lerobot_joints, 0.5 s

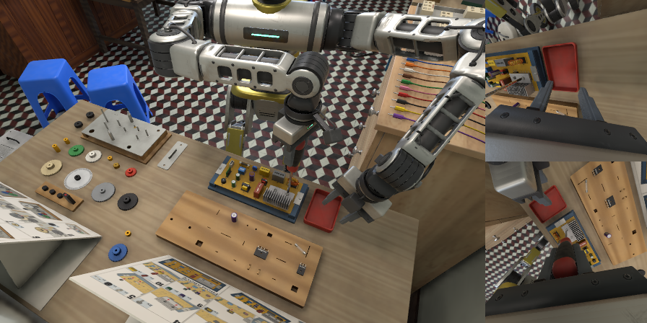R joints 101 -9 -86 70 -80 95 21, 402 125 177, 0 0 -100, 86 -52 0, 29. L joints -61 130 39 96 130 -56 -11, 442 246 51, -7 -33 -94, 52 79 -32, 50. Torso joints 362. Base. Camera 838 124 673, -61 -17 -77, -24 97 -2
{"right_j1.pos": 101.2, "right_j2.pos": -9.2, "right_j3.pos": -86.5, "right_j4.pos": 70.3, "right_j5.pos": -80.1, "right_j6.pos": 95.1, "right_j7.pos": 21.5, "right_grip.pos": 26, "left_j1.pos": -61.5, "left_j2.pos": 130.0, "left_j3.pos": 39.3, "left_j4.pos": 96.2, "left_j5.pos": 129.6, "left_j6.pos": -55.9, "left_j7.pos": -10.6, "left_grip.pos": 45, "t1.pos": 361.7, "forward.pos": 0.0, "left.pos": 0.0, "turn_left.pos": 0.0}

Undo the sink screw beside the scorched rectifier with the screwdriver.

{"right_j1.pos": 103.4, "right_j2.pos": -9.3, "right_j3.pos": -89.5, "right_j4.pos": 70.0, "right_j5.pos": -77.1, "right_j6.pos": 92.9, "right_j7.pos": 83.1, "right_grip.pos": 0, "left_j1.pos": -61.5, "left_j2.pos": 130.0, "left_j3.pos": 39.3, "left_j4.pos": 96.3, "left_j5.pos": 129.6, "left_j6.pos": -55.9, "left_j7.pos": -10.6, "left_grip.pos": 45, "t1.pos": 361.8, "forward.pos": 0.1, "left.pos": 0.0, "turn_left.pos": 0.0}
